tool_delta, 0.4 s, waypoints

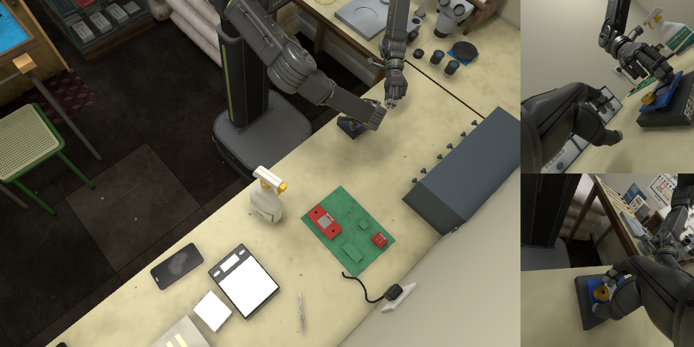R 314 1038 688, -1 100 1, 15 0 99, 36, tips 13 15 104, 20 63 105, 5 64 105, -8 34 55, -18 33 50. L 440 1025 751, -5 71 -70, 5 71 71, 38, tips 13 -14 105, 20 -65 105, 5 -64 105, -8 -34 55, -18 -33 50. Base. Camera 1903, 0 90 43, 100 0 0

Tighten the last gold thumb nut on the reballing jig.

R500500499500500504489t500506500i500494500m500494500l500500500 L500500500500500500501t501500500i499500500r500500500l500500499 B500501500
